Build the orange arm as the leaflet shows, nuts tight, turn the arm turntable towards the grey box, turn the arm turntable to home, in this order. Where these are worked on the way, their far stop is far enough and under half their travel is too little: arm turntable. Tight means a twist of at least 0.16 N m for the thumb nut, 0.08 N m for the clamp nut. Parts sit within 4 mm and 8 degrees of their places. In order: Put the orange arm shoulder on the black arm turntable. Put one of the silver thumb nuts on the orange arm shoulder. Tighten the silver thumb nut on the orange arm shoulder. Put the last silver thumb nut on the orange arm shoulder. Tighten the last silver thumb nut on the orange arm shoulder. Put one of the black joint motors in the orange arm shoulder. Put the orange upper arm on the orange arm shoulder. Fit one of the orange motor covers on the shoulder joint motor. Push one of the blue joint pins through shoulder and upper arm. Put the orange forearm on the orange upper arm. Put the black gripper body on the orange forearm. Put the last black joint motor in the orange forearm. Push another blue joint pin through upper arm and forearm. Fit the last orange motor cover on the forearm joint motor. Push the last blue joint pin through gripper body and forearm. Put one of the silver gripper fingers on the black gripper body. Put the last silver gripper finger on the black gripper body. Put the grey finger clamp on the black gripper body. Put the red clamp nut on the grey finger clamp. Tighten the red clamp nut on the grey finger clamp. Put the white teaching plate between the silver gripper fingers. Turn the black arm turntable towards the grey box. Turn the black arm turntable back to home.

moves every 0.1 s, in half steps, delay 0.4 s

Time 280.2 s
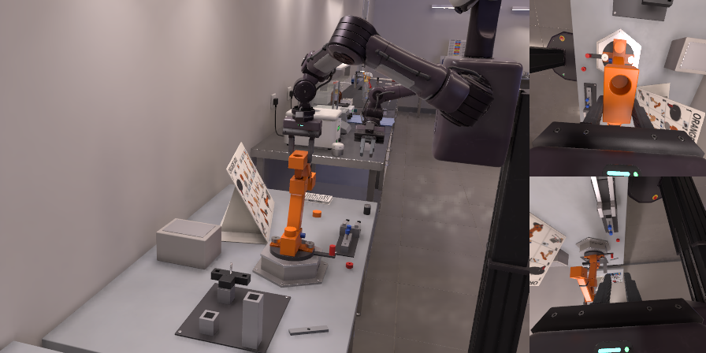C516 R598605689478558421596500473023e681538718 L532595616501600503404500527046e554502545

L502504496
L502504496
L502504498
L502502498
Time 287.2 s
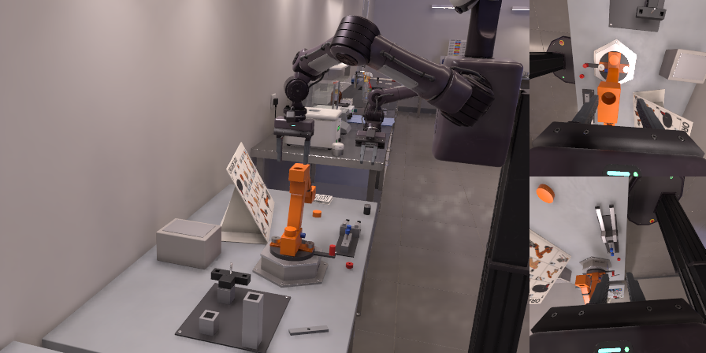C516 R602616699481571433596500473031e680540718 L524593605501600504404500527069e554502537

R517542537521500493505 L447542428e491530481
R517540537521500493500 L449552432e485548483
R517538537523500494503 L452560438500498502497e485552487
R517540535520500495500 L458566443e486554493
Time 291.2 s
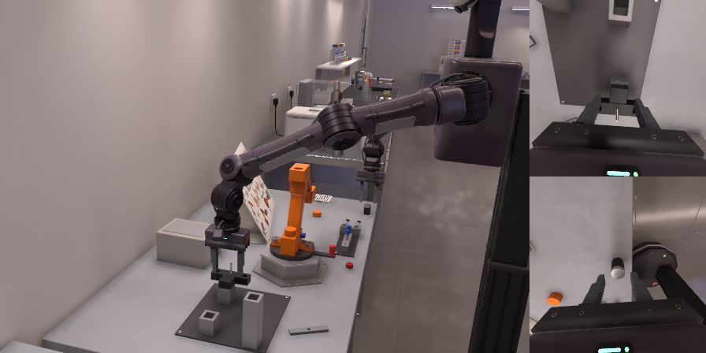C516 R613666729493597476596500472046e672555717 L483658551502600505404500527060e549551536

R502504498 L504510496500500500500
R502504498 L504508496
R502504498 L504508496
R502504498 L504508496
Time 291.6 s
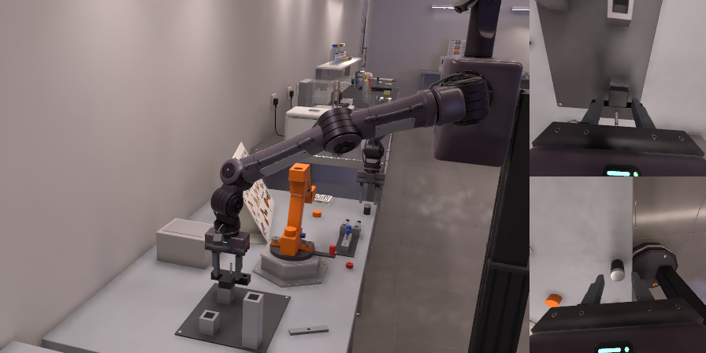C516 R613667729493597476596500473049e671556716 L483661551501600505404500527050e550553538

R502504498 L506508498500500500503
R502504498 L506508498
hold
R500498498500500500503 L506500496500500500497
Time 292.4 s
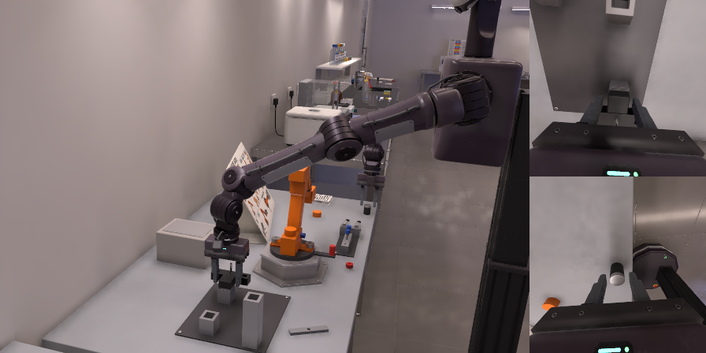C516 R613669729493597476596500472040e671557716 L482665551502600505404501527053e552559543

R502498498500500500495
hold
hold
hold
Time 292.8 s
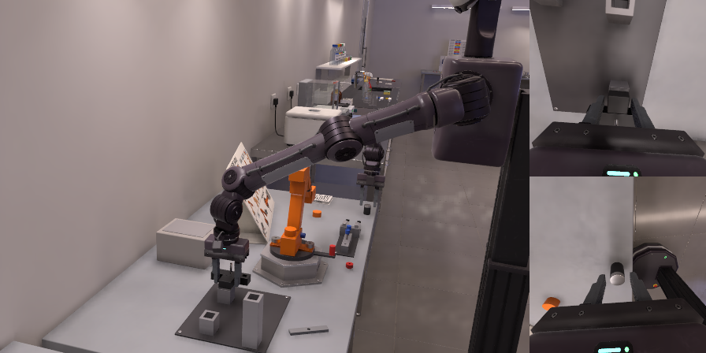C516 R613669729493597476596500473043e670557716 L482665551502600505404500527047e552559543

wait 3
L506498496
hold
hold
R502498498500500500462 L506496496500500500460
L506496496500500500460
R500498496 L506498496502500500460
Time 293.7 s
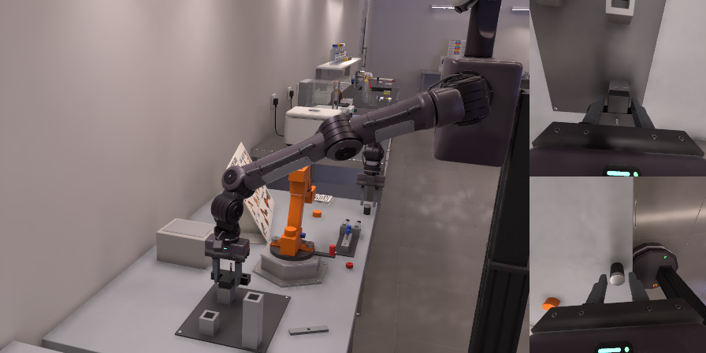C516 R613669729493597476596500473038e670557716 L483665551501600504404500527048e551558542

L506498496
L506498496500500500463
hold
hold
hold
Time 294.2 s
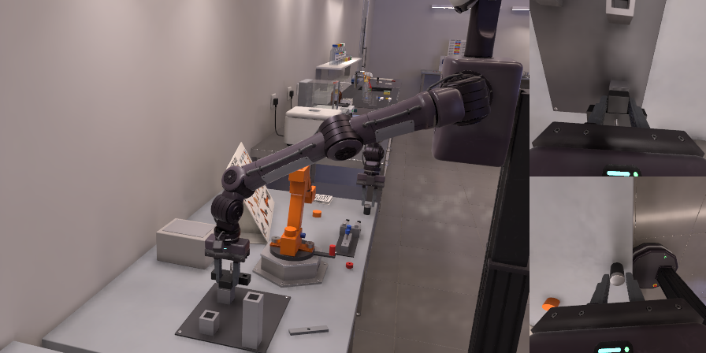C516 R613669729493597476596500473026e670557716 L482665551501600505404500527036e551558542

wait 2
R502480498 L506496496
R500462496
R498440494 L506492496
R495424486 L506488496
R484418473 L506488496
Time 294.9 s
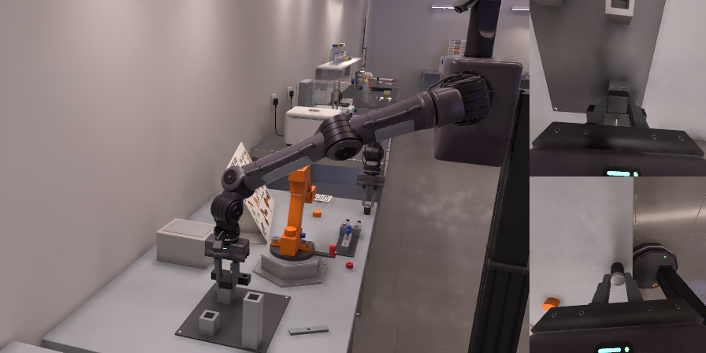C516 R613669729493597476596500473026e670557716 L482665551501600505404500527035e551558542

R473420460 L506488496
R461426451 L506488496
R456432445 L506488496
R456434441 L506488496
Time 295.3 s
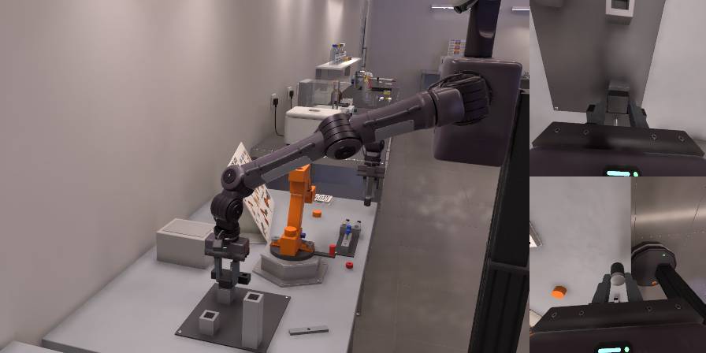C516 R612657728493597476596500472026e675550717 L482664551501600505404500527035e551557541

R456434441 L506488496
R456434441 L506488496
R458434443e464502505 L506488496
R458432443e457492507 L506490496
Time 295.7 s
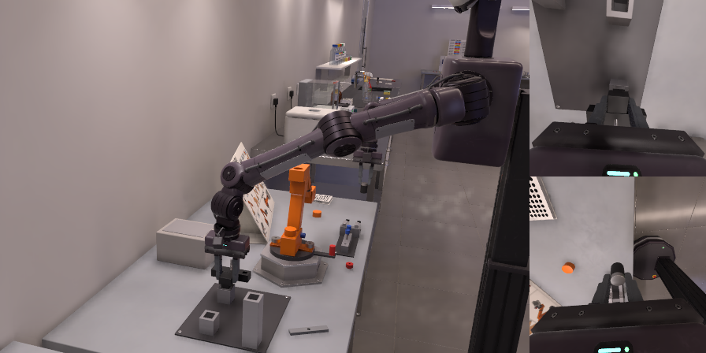C516 R604641718493597476596500472026e676546718 L482662551501600505404500527035e550555539

R456432441e451490506 L506488496
R456436441e445482506 L506488496
R456436441e439470506 L506490496
R454438439e436466503 L506488496
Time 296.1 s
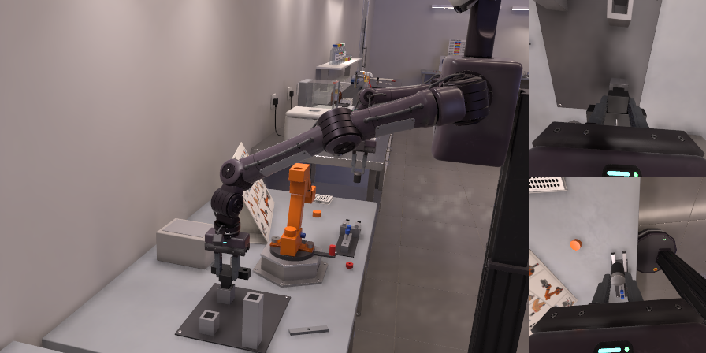C516 R594627705493597476596500472026e672545719 L482660551501600505404500527035e550553537

R453442434e432466499 L506488496
R453444432e430466495 L506488496
R453448432e428466491 L506488496
R451452430e425458482 L506488496
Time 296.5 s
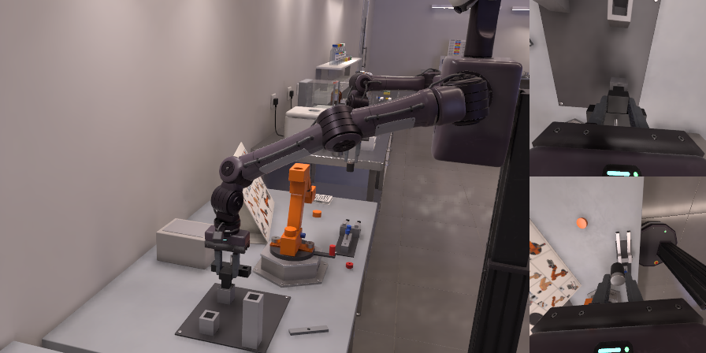C516 R584612692493597476596500472026e662540720 L482659551501600505404500527035e549552536

R449454426e425448478 L506488496
R451458424e426442471 L506488498
R451462424e427438463 L506488500
R449466424e429436455 L506490500
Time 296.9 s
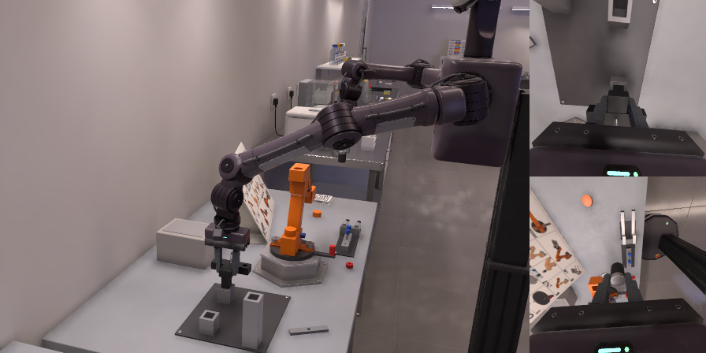C516 R573600677493597476596500473026e648533719 L482656551501600505404500527035e549550534

R449468424e432440449 L506488498
R449470426e434456445 L506488498
R451470424 L504488500
R451470424 L504488500
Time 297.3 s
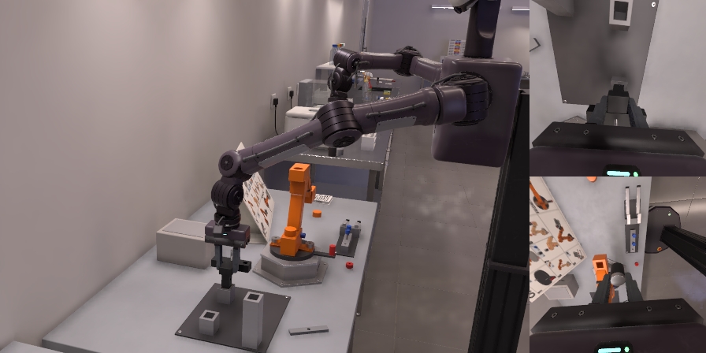C516 R561591661494597476596499473026e632520713 L483655550501600505404500527035e549548532

R451468424 L506488502
R453472424e441482430 L508490501
R454476422e448470420 L506488500
R458490421e452480418 L506486498
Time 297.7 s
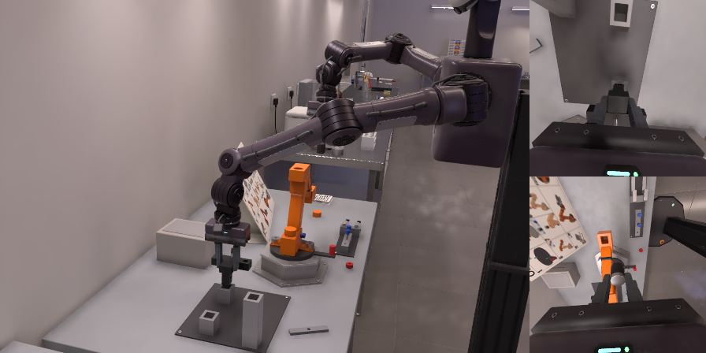C516 R550585644494597476596500473026e618510701 L483653550501600505404500527035e549547531

R464506419e452500422 L506488500
R471520426 L506488500
R480530438 L508490503
R491536461 L508492503
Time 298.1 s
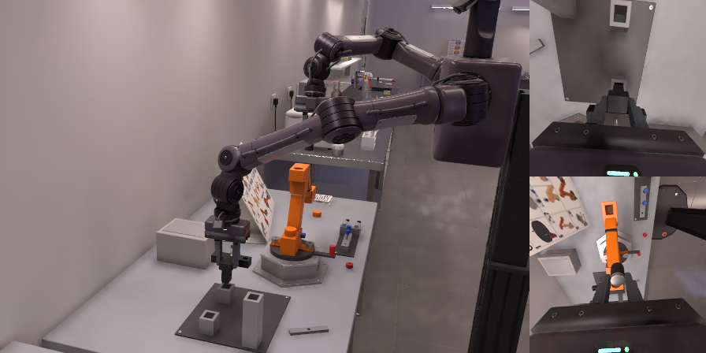C516 R538579626494597476596499473026e606504686 L482651550501600505404500527035e549545530

R497530482 L506492502
R502516494
R504504500
hold
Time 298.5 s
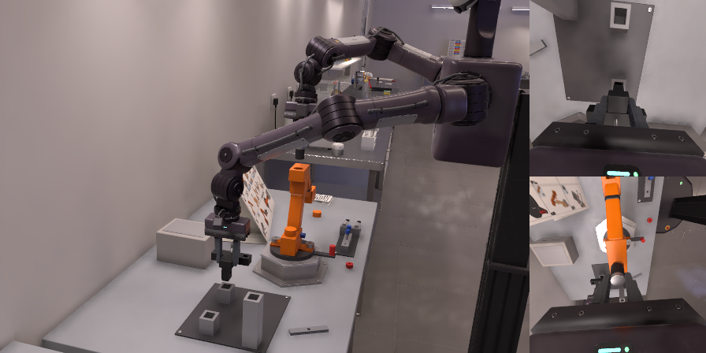C516 R531583609494597476596499473026e597506671 L483649550501600505404500527035e548544529

hold
hold
hold
R506498504 L506496502
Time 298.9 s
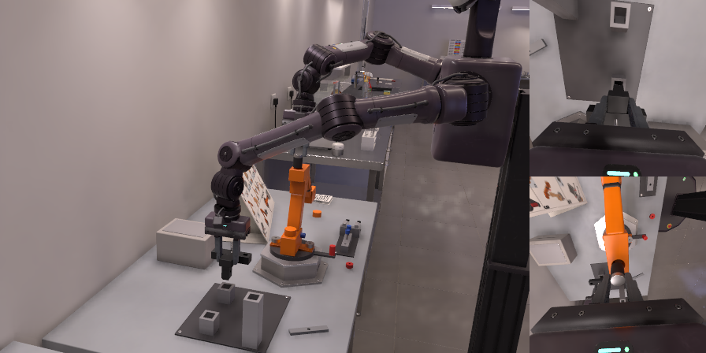C516 R530588606493597476596500472026e595509669 L483649550501600505404500527035e548543529

R508498507 L506496504
hold
hold
hold
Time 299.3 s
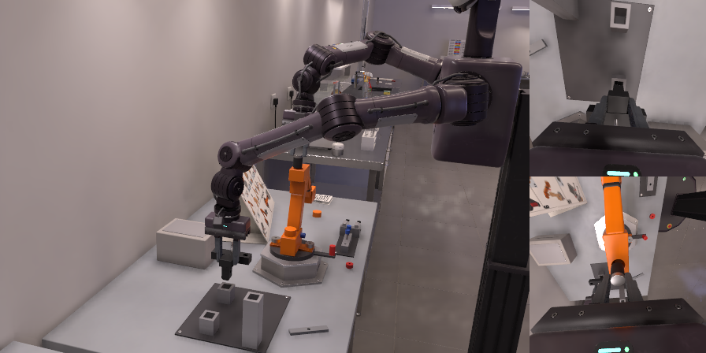C516 R530588606493597476596500473026e595509669 L483649550501600505404500527035e548544529

hold
R506500500
hold
R506502502
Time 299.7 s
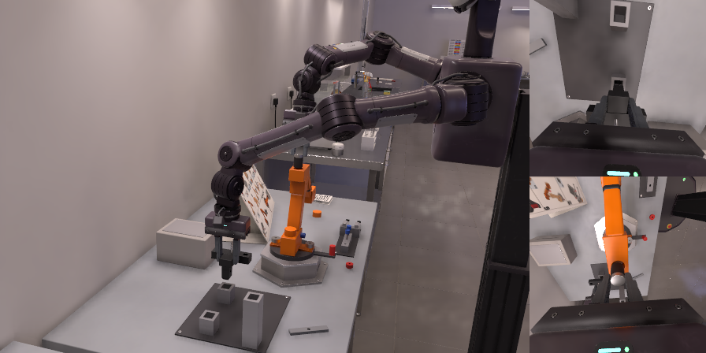C516 R530588607493597476596500473026e596509670 L483649551501600505404500527035e548544530

R506506502
R506508502
R506508500
R504508500
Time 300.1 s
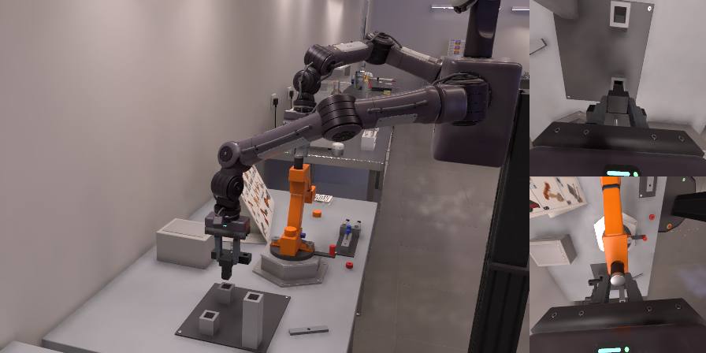C516 R530588607493597476596500473026e595509670 L483649551501600505404500527035e548544530

R504506502
R504506502
R504508502
R504508502
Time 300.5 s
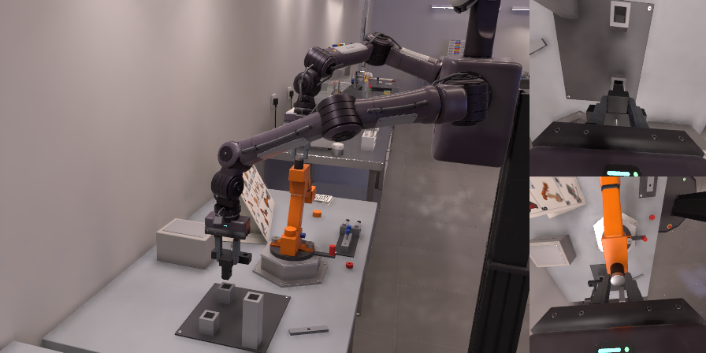C516 R531590607493597476596500472026e595510671 L483649551501600505404500527035e548544530

R504508502
R506508502
R506508502
R504508502
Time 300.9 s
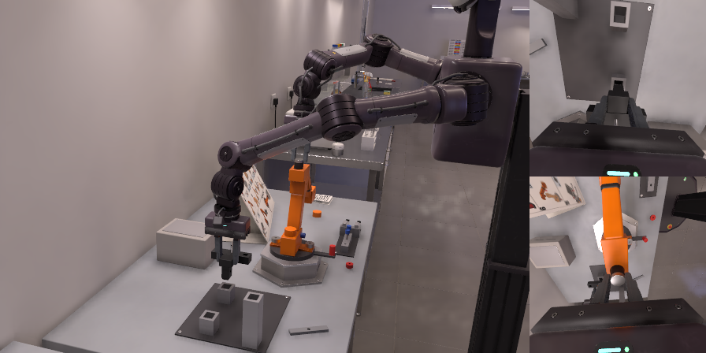C516 R531592607493597476596500473026e595511671 L483649551501600505404500527035e548544530

R504508502
R504508502
R504508502
R504498502
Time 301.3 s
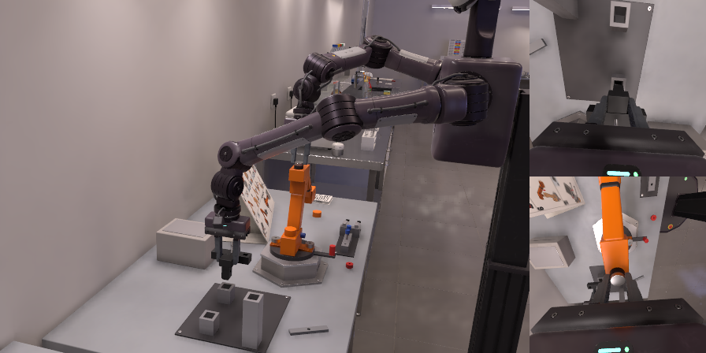C516 R531594607493597476596500473026e595512671 L483649551501600505404500527035e548544530

hold
hold
hold
hold
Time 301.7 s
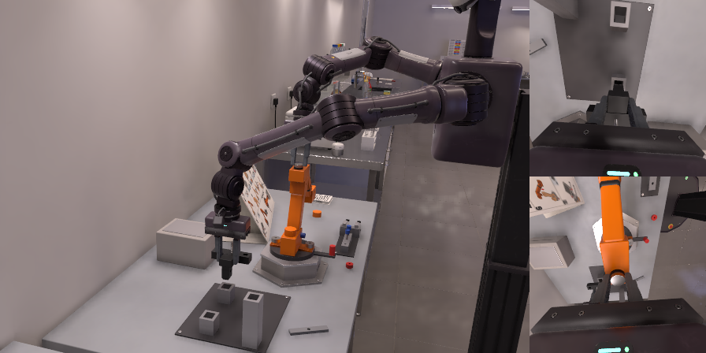C516 R531595607493597475596500473026e594513671 L483649551501600505404500527035e548544530

hold
hold
R506502502
R506506502
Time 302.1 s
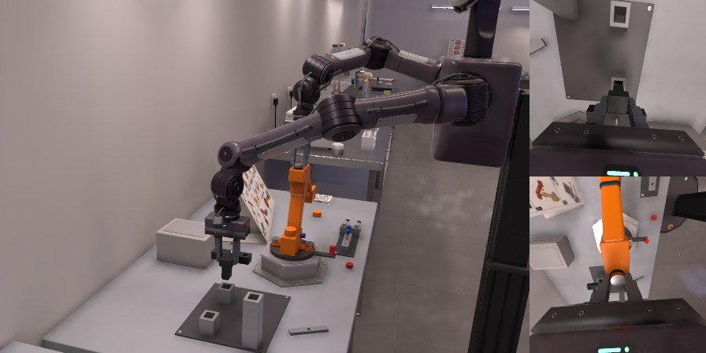C516 R530595607493597476596500473026e594513671 L483649551501600505404500527035e548544530

hold
R504506502
R504508502
hold
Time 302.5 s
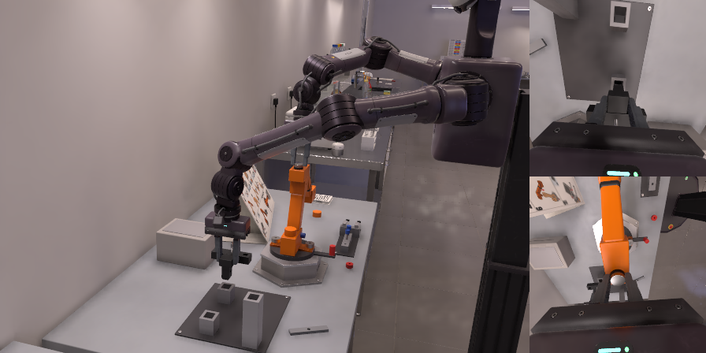C516 R531595607493597476596500473026e594513671 L483649551501600505404500527035e548544530

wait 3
R504500502
R504500502502500500516
hold
hold
R506502502
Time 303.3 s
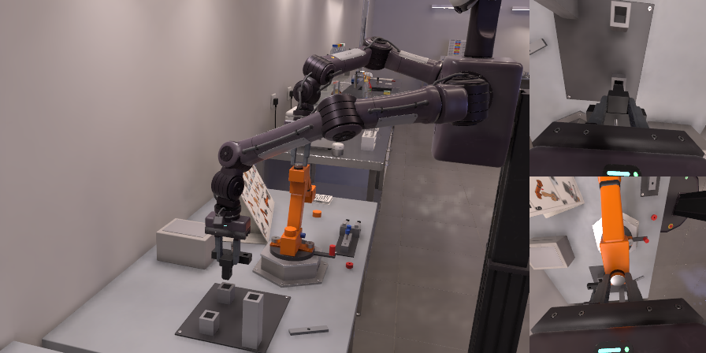C516 R531595607493597475596500473026e594513671 L483649551501600505404500527035e548544530

hold
hold
L506496500
hold
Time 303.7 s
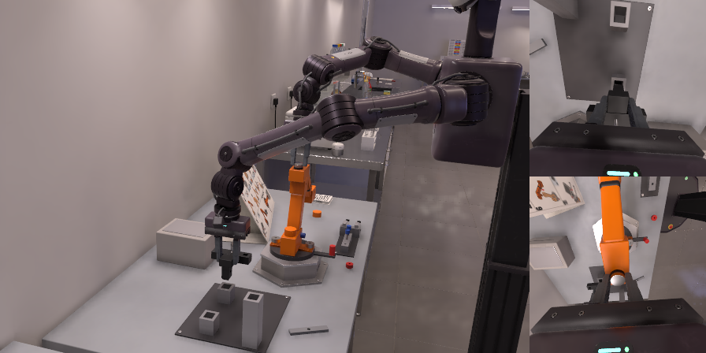C516 R530595607493597476596500473032e594513671 L483649551501600505404500527035e548544530

hold
R504480500
R508464503
R527460514498500500500 L506496500
R550466526496500502503
R571480537494500502500
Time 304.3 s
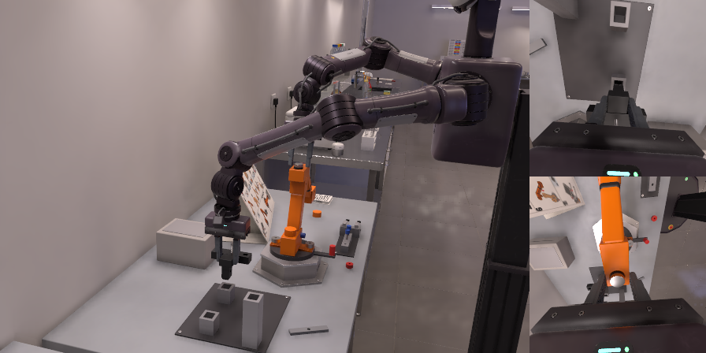C516 R531595607493597476596500473042e594513671 L483649551501600505404500527035e548544530

R583496544492500501496
R585512546490500501500e556518584
R581526548490500501500e560526579
R567542547488500503500e563538573
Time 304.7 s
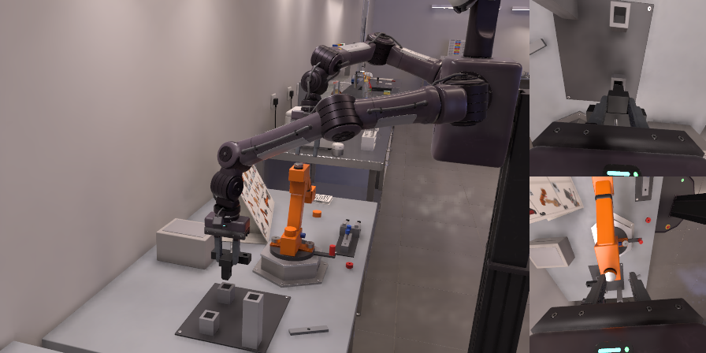C516 R538588610492596474596500472042e598510678 L482649550501600505404500527035e548544530

R555558548486500503500e561548565
R545568547486500503500e558550554
R537574547486500503500
R537576547488500503500
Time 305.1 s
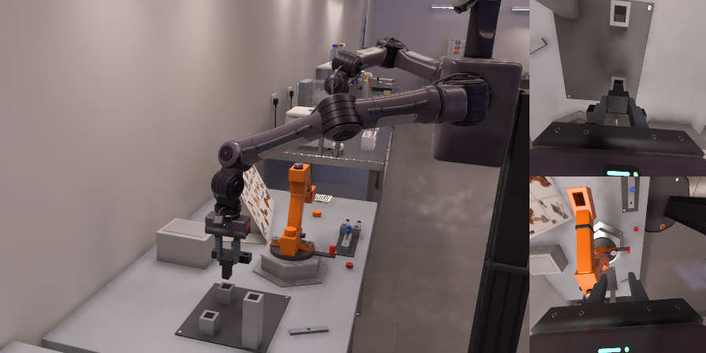C516 R555591621490594467596500472038e611514697 L483649551501600505404500527035e548544530

R537576547488500505497
R537576547488500505500
R537576545488500503496
R535580539488500503506e535532513
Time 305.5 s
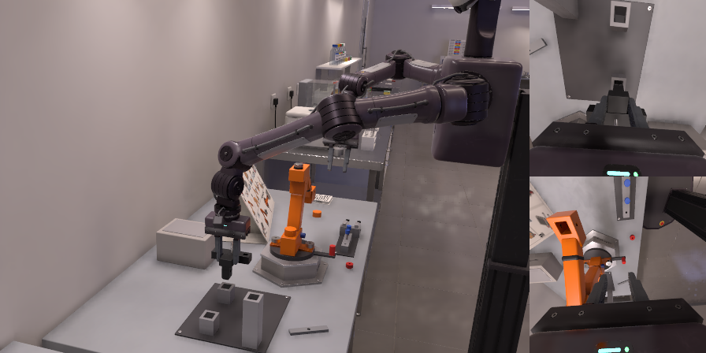C516 R564607632488590457596499472038e625524710 L483649551501600505404500527035e548544530

R532584528490500503500
R527588518
R523590508
R520586499
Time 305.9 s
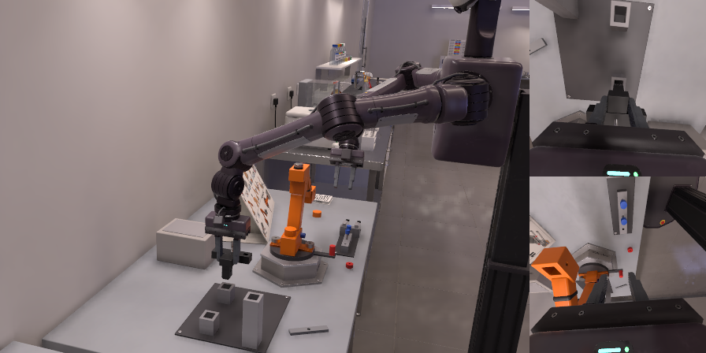C516 R572625642486585449596499472035e639535717 L483649551501600505404500527035e548544530

R516576497
R512558497500500502503e481526489
R510540497
R506520498
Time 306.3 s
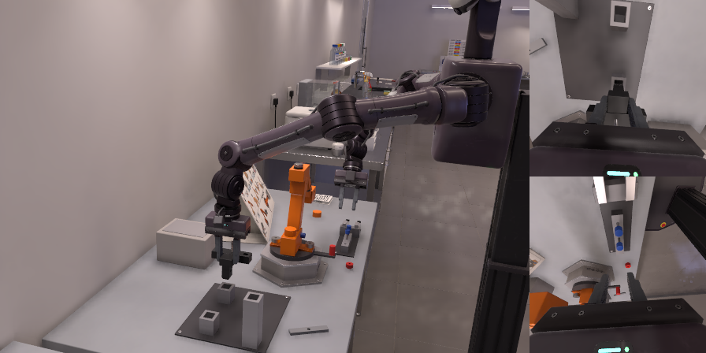C516 R577645645485583446596499473034e641543717 L483649551501600505404500527035e548544529

hold
R500498500500502500496
hold
R502500500500500500500
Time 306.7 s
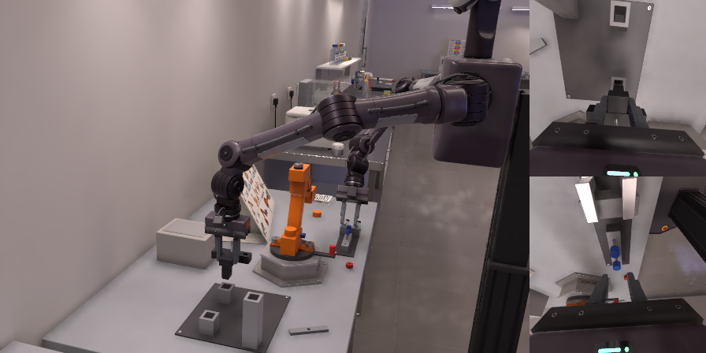C516 R579657645485582445596499473035e638549715 L483649551501600505404500527035e548544530

R502498500500500500506
hold
R502498500
hold
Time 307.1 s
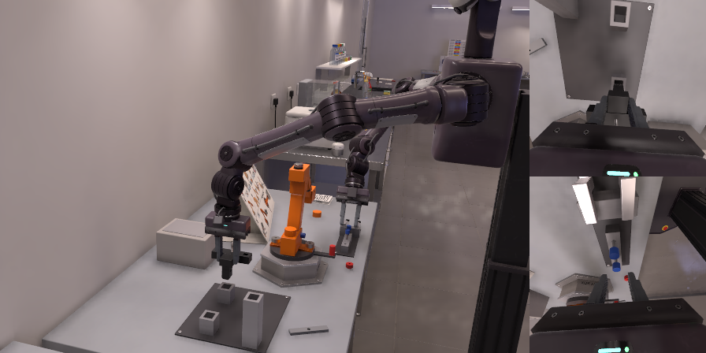C516 R579657645485582445596499472033e638549715 L483649551501600505404500527035e548544530

hold
hold
hold
R500500498
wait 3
R502502500500500500503
R502506500
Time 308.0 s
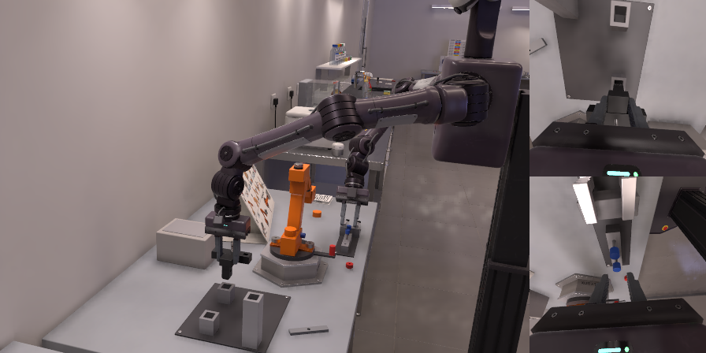C516 R579657644485582445596499472033e638549715 L483649551501600505404500527035e548544530

R502510498
R502514498500498502496
R502514498
R502514500
R502512500
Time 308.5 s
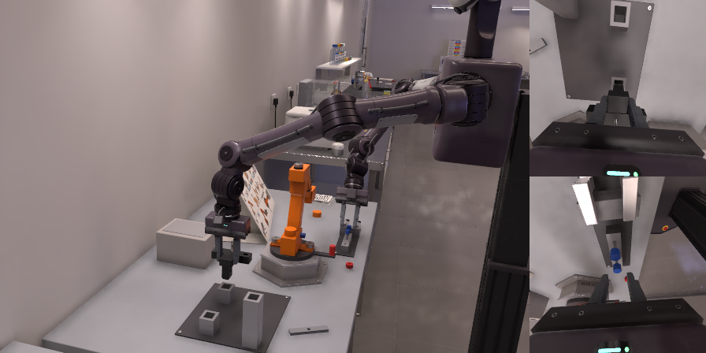C516 R579658644485582445596499472034e637550714 L483649551501600505404500527035e548544530

R502508500
R502504500
R502500500
hold
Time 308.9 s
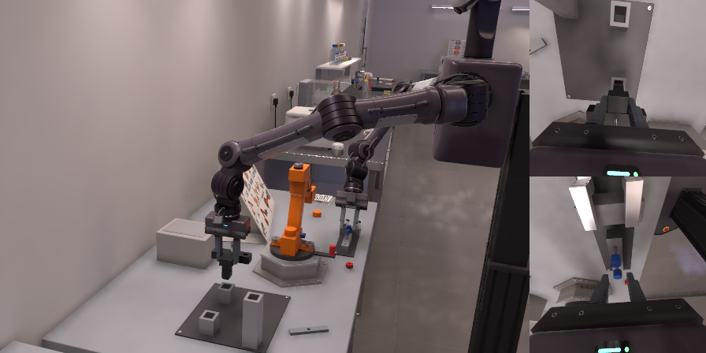C516 R579662644485582445596500473028e636552713 L483649551501600505404500527035e548544530

R502498500500500500471
hold
hold
hold
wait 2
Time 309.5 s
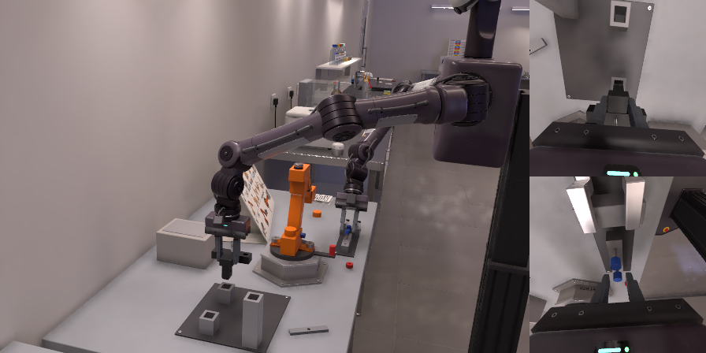C516 R579663644485582445596500473029e636553713 L483649551501600505404500527035e548544530

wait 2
R502482500
R502466498
R500452498502500502500
R498444496504498504500
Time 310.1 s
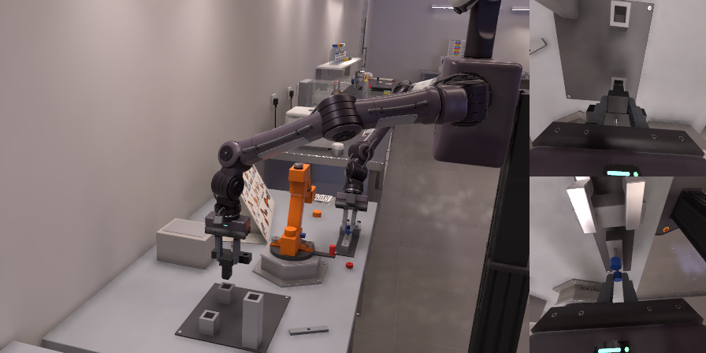C516 R579663644485582445596500473015e636553713 L483649551501600505404500527035e548544530

R493452489511494513500e502472506
R489466483516490523500
R486472479520488528500
R485472481520488528500
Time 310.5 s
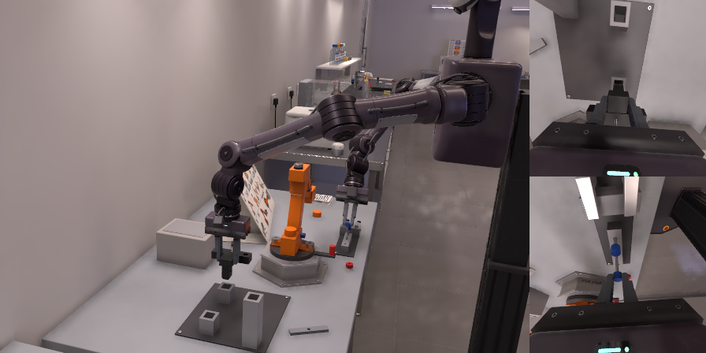C516 R578654644484583446596502473015e638549715 L483649551501600505404500527035e548544530

R486470479520488528500
R485470481520488528500
R485470481520488530500
R484470479520490530500
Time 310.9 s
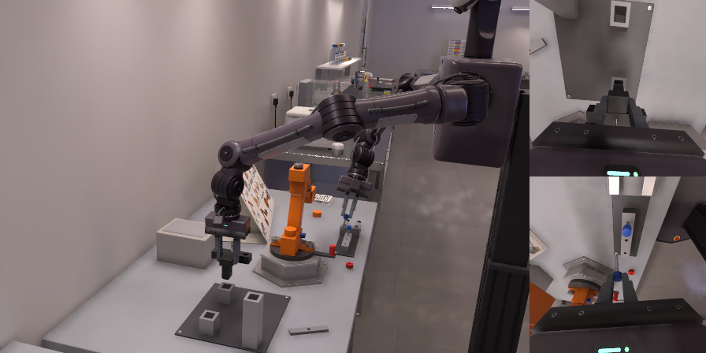C516 R575647640473585455596521482015e639545716 L483649551501600505404500527035e548544530

R486470477520490528500e480496493
R486470477520488528500e478496492
R486472479520488528500
R486472479520488528500
